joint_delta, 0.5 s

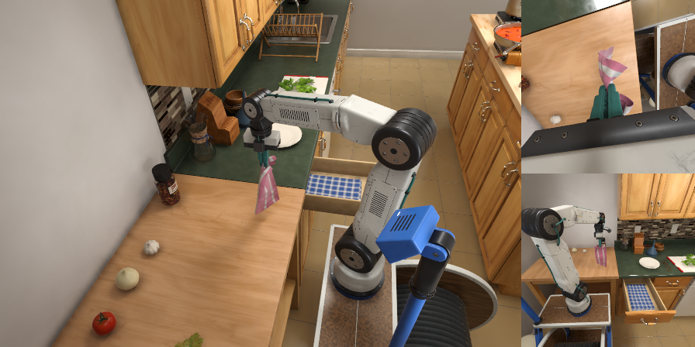R joints 25 -12 114 1 78 66, 582 -189 1180, 1 1 -100, -100 2 -1, 3. Camera 305 666 1924, 24 -71 -66, -96 -26 -8

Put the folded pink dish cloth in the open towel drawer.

R680532478495492319501
